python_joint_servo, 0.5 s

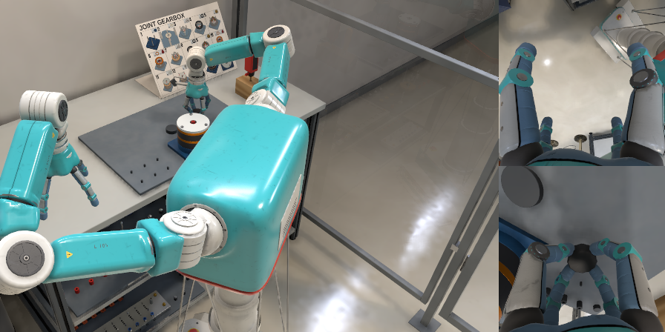R joints 49 102 -62 108 -81 71 -34, 362 -520 921, 0 0 -100, -60 -80 0, 30, tips 0 -21 123, 22 0 122, 0 22 122, -22 0 123. L joints 96 76 -46 117 -55 114 -16, 322 270 1201, 0 0 -100, 0 -100 0, 126, tips 0 73 123, 73 0 123, 0 -73 123, -73 0 123. Torso joints 435. Base. Camera -266 888 1947, 21 -74 -64, -94 -33 6
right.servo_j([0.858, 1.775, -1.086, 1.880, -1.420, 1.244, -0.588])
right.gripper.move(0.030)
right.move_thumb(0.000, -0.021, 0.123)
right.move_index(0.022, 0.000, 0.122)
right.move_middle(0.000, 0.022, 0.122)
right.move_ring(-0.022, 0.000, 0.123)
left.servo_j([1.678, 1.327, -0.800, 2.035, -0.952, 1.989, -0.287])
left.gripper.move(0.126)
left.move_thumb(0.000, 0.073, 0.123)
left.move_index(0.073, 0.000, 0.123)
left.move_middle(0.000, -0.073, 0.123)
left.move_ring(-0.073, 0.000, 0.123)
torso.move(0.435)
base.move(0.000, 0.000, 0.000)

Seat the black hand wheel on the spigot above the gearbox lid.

right.servo_j([0.987, 1.849, -0.959, 1.876, -1.298, 1.481, -0.586])
right.gripper.move(0.015)
right.move_thumb(0.000, -0.014, 0.119)
right.move_index(0.010, 0.000, 0.117)
right.move_middle(0.000, 0.009, 0.117)
right.move_ring(-0.008, 0.000, 0.118)
